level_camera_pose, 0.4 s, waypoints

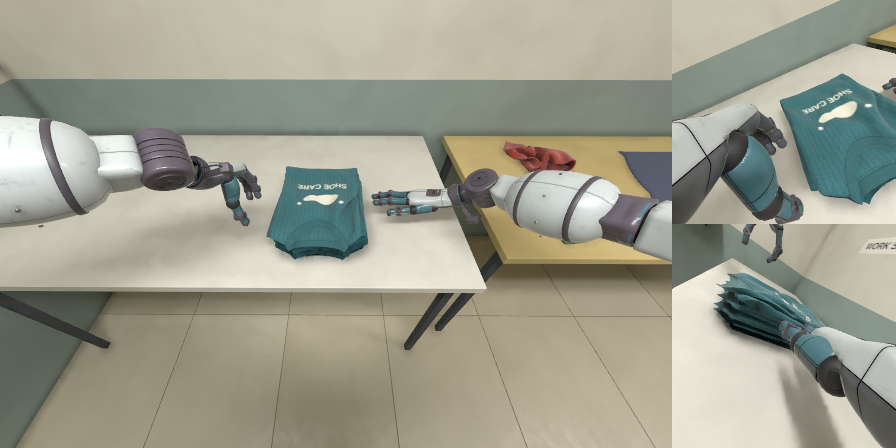R 234 633 566, -26 96 7, -88 -27 39, 35, tips 73 128 92, 38 177 119, 6 189 125. L -230 473 479, 20 98 -3, -2 -3 -100, 79, tips 21 -8 153, 30 -108 154, 5 -108 154. Base. Head 0 49. Camera 1450, 0 75 66, 100 0 0
R558658391474596507412473539035t500500500i500500500m500500500 L442618370520598497498497400079t500500500i500500500m500500500 B500500500 E500500

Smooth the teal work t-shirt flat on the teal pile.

R557660397474596507412473539035m500500501 L442618370520598497498497400080 E499500
